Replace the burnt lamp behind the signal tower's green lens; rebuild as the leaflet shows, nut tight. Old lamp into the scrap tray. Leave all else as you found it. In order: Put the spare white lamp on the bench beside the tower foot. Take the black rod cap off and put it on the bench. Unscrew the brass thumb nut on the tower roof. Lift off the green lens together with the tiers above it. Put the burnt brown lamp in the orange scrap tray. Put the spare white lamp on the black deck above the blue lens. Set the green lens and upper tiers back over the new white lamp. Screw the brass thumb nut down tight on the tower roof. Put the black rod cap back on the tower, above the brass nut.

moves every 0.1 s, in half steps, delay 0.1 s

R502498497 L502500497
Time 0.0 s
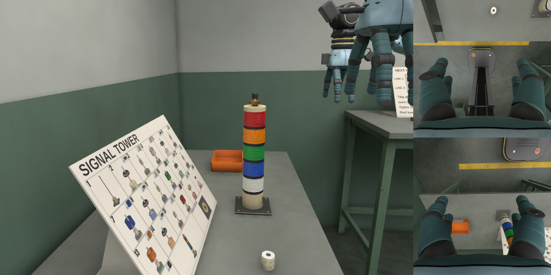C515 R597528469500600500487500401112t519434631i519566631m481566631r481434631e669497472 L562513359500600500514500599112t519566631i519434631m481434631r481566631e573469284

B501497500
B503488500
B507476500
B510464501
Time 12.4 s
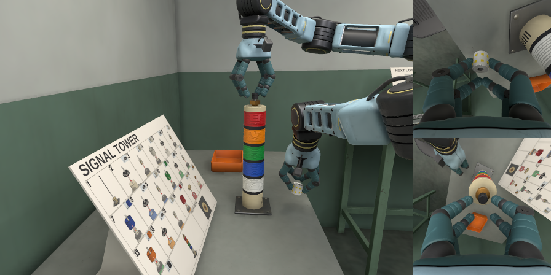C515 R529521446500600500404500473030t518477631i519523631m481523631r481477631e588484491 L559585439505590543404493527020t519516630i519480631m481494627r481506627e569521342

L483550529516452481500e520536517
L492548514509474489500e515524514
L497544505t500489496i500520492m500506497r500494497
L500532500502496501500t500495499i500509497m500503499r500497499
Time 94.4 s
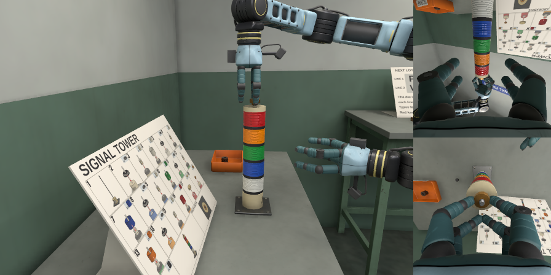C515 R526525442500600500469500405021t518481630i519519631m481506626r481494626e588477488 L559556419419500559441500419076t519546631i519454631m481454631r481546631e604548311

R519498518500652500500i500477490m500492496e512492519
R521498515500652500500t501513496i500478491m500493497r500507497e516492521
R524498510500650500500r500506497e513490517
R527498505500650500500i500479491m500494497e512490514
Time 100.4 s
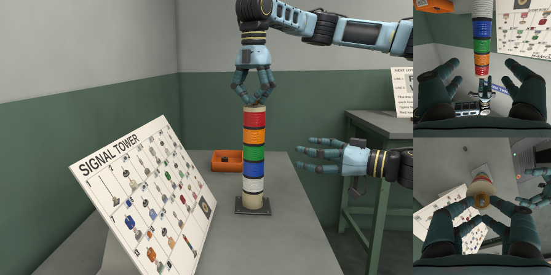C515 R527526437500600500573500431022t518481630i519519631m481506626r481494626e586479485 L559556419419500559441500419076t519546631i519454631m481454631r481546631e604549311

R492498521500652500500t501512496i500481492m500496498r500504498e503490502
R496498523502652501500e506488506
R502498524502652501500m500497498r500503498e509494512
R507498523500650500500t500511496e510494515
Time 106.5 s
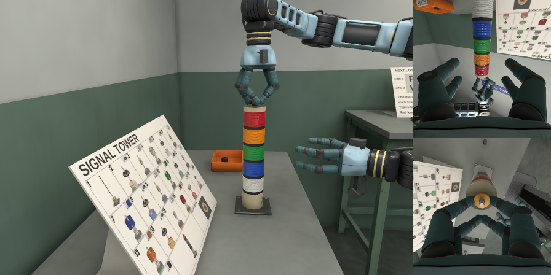C515 R530526436500600500600500491021t518481630i519518630m481504626r481494626e586479486 L559556419419500559441500419076t519546631i519454631m481454631r481546631e604548311

R481498512500652500500t500520492i500469484m500485491r500516491e498496492
R485498517502652501500t500519492i500470485m500486492r500515491e499494495
R489498519502650501500t500518493i500472486m500488493r500513492e499494497
R494498522502650501500t501517494i500473488m500489494r500512494e504494505
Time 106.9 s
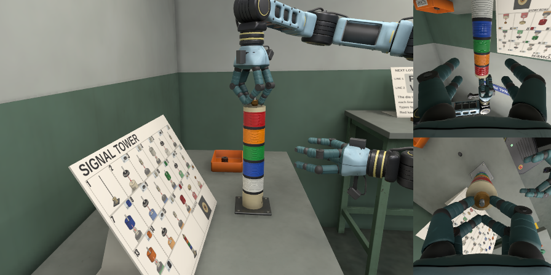C515 R526526438500600500555500417021t518481630i519519630m481505626r481494626e586478485 L559556419419500559441500419076t519546631i519454631m481454631r481546631e604548311

R500498523500652500500t501516494i500474488r500511494e505492508
R505498524500652500500m500490495
R510498522500652500500i500475489m500491495r500510495
R516498521500650500500t500515495i500476490m500492496r500509496
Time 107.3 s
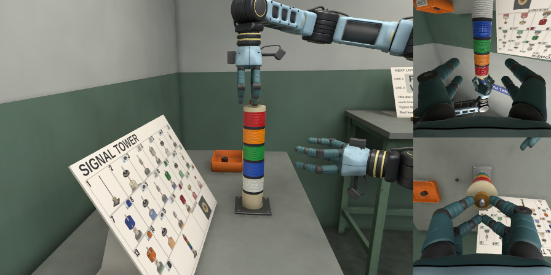C515 R526526442500600500469500405021t519481630i519519631m481505626r481494627e588477488 L559556420419500559441500419076t519546631i519454631m481454631r481546631e604549311

R519498518500652500500e512490519
R522498513500652500500t500514495i500477490r500508496e513486517
R525498508500652500500t500513496i500478491m500494497r500507497e513488517
R526498504500652500500t500512496i500480492m500495498r500505497e512490514
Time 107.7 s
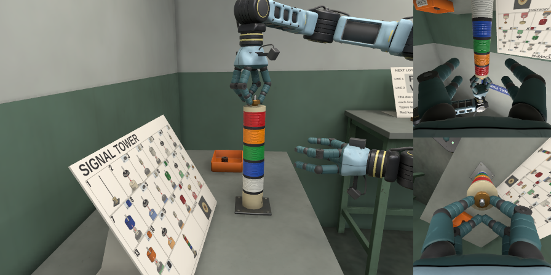C515 R528526445500600500407500464022t519481630i519519631m481505626r481494627e590476491 L559556420419500559441500419076t519546631i519454631m481454631r481546631e604548311

R527498497500650500500t500511497i500481493m500496499r500504498e510488511
R526498492500652500500t500510497i500482494m500497499r500503499e509488508
R523498488500652500500i500483494m500498499r500502499e506484501
R521500484498652499500t500509498i500485495m500500499r500501500
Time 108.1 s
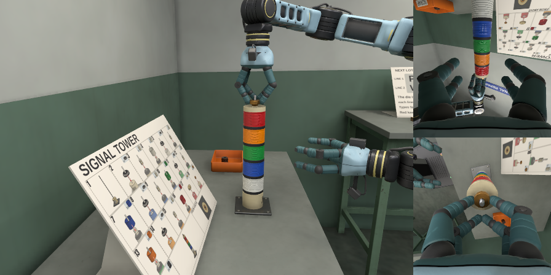C515 R532526445499600500414499550022t519481630i519519631m481506627r481493627e592474493 L559556420419500559441500419076t519546631i519454631m481454631r481546631e604548311

R517500480498652499500t500507498i500487495m500502500r500499500
R511500477498650499500t500506498i500488496m500503501r500498501e497486489
R507500476500652500500t500506498i500490497m500503501r500497501e494482483
R503498476500646500500i500489496m500501501r500498500e493482480
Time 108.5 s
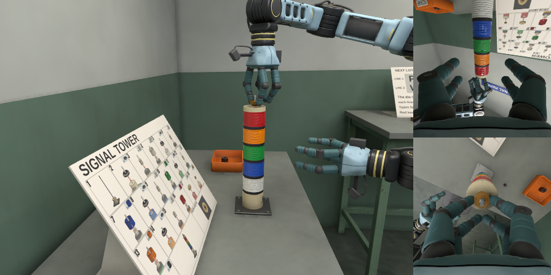C515 R535526442500600500485500599023t519480631i519519631m481508627r481492628e592471492 L559556420419500559441500419076t519546631i519454631m481454631r481546631e604548311

R499498481500616500500t500509497i500485495m500497499r500503499e492488482
R498498487500576500500t500508498i500488496
R500500496500526500500t500503500i500496499m500499500r500501500
R503498502500484500500t500499500i500501500m500503501r500497501
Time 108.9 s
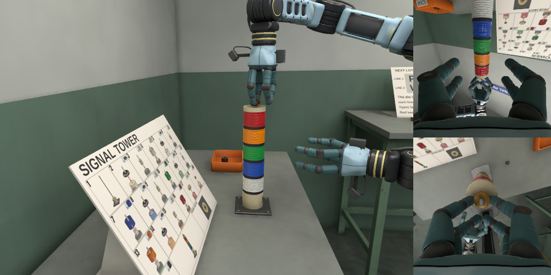C515 R534526439500600500547500588023t519480631i519519631m481507627r481493627e591469490 L559556420419500559441500419076t519546631i519454631m481454631r481546631e604548311

R506500510500432500500t500496500i500503500m500505501r500495501
R506500517500390500500t500495500i500505500m500507501r500494501e504512514
R503500523500362500500m500505500e505514515
R498498522500352500500t500499500i500502500m500508501r500492501e505516515
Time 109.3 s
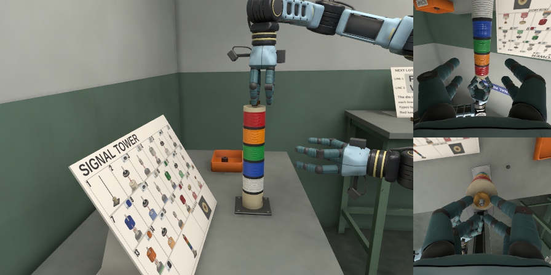C515 R535526441500600500508500600031t519476631i519523631m481512628r481488628e592471492 L559556420419500559441500419076t519546631i519454631m481454631r481546631e604548311

R494498522500348500500m500509502r500491502e499518509
R491498520500348500500m500509502r500492502e497516505
R486500515500348500500r500494502e494514499
R482500510500350500500m500504501r500496501e492512493
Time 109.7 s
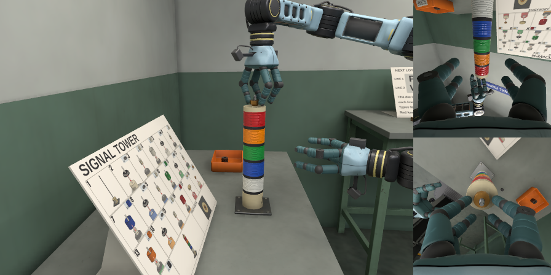C515 R533526444500600500427500569033t519476631i519524631m481521630r481479630e592474493 L559556420419500559441500419076t519546631i519454631m481454631r481546631e604548311

R480500507500348500500
R478498501500348500500
R479498497500348500500r500499500
R480498491499350502500e483508478
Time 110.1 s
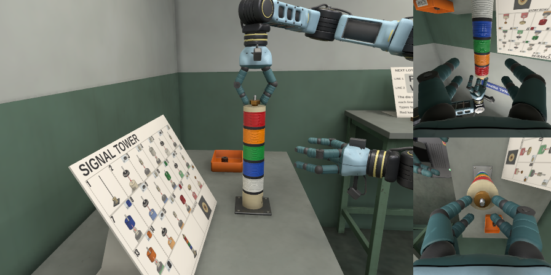C515 R530526445501600500401501486033t519476631i519524631m481524631r481476631e590476491 L559556420419500559441500419076t519546631i519454631m481454631r481546631e604548311

R483500485499348502500
R485500482501348503500
R489500480502348501500
R494498475502348501500e489506480
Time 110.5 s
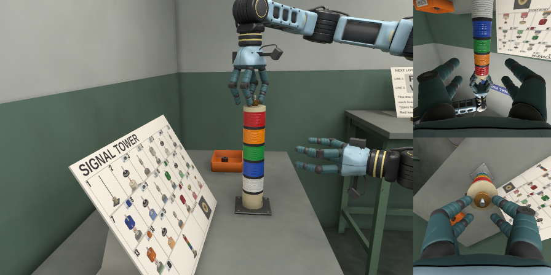C515 R526526443500600500449500414033t519476631i519524631m481524631r481476631e588478488 L559556420419500559441500419076t519546631i519454631m481454631r481546631e604548311

R501498475500350500500e490504482
R505498475500350500500e494502487
R511498477500350500500e497508494
R517500480500348500500e498506496
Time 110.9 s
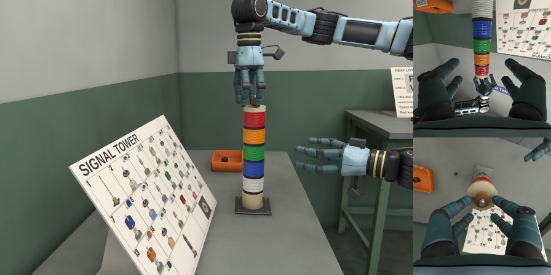C515 R526526439500600500535500406033t519476631i519524631m481524631r481476631e586479485 L559556420419500559441500419076t519546631i519454631m481454631r481546631e604548311

R519500483500348500500e501508503
R521500487500348500500e503506506
R526498492500348500500e504504509
R527498497500350500500t500505500i500495500m500496500r500505500
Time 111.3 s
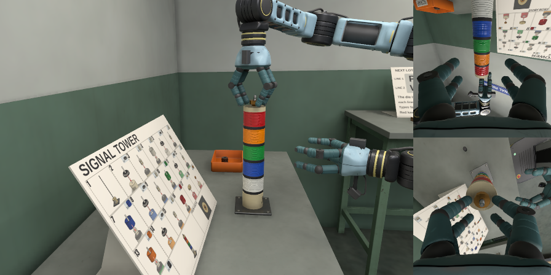C515 R529526436500600500595500469033t519476631i519524631m481524631r481476631e586480486 L559556420419500559441500419076t519546631i519454631m481454631r481546631e604548311

R526498504500350500500
R524500507500358500500t500505500i500495500r500505500
R518500506500398500500t500499500i500495500m500496500r500505500
R510500503500446500500t500499500i500499500m500496501r500504500
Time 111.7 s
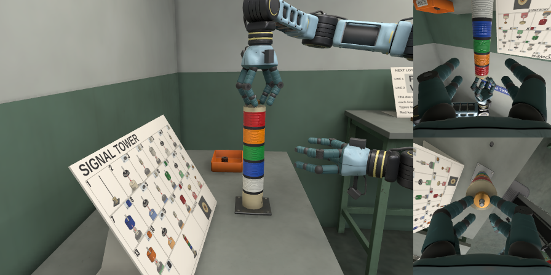C515 R532526437500600500585500552025t519479631i519521631m481520631r481481631e588481489 L559556420419500559441500419076t519546631i519454631m481454631r481546631e604548311

R504498500
Rt500518493i500475488m500478490r500523489
Rt500533483i500455469m500459471r500541471
R501498498500508500500t500541472i500447449m500454453r500546453e501490498
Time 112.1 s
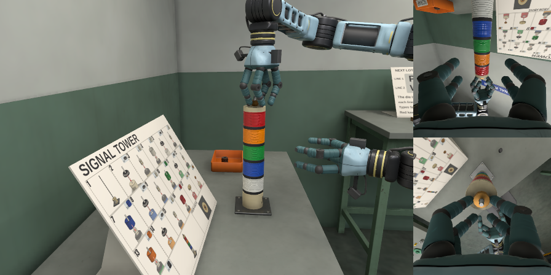C515 R533526437500600500577500564022t519481630i519518631m481508628r481493627e588482490 L559556420419500559441500419076t519546631i519454631m481454631r481546631e604548311

R496498495500546500500t500537476i500449454m500464465r500536465
R490498494500590500500m500464467r500535467
R485498494500622500500
R481498496500636500500t500537477i500449454m500464466e493496484
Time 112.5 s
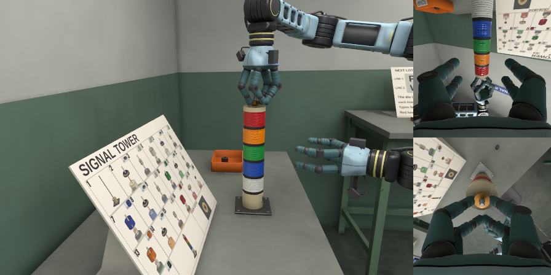C515 R532526436500600500593500537020t519482630i519518631m481505626r481496625e587481488 L559556419419500559441500419076t519546631i519454631m481454631r481546631e604548311

R481496501500638500500e495490485
R481496505501640503500e497490489
R483496509501640503500e498492492
R486498512502640501500e496494491
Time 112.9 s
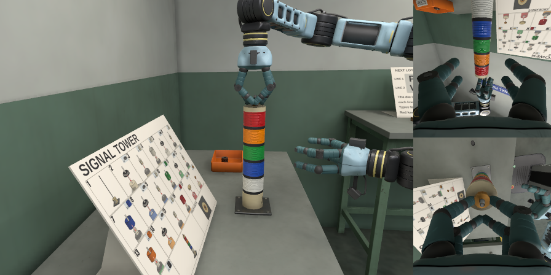C515 R528526437500600500591499458020t519482630i519518631m481505626r481496625e586479486 L559556419419500559441500419076t519546631i519454631m481454631r481546631e604548311

R488498516500640500500e501496498
R492496518500638500500t500536478i500449455m500465467e499494497
R497496521502638501500e504494505
R501496522502638501500e505494508
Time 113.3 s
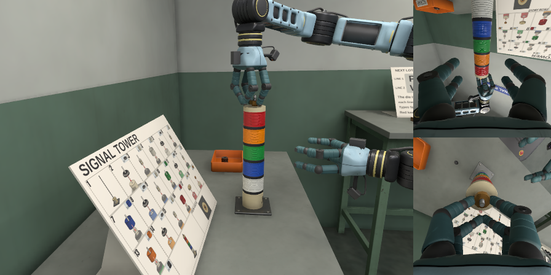C515 R526526439500600499530499405020t519482630i519518631m481505626r481496625e587478486 L559556420419500559441500419076t519546631i519454631m481454631r481546631e604549311

R506496522502640501500e507494511
R510496522500640500500e508494514
R514498520500640500500e510492515
R518498517500640500500e511492516
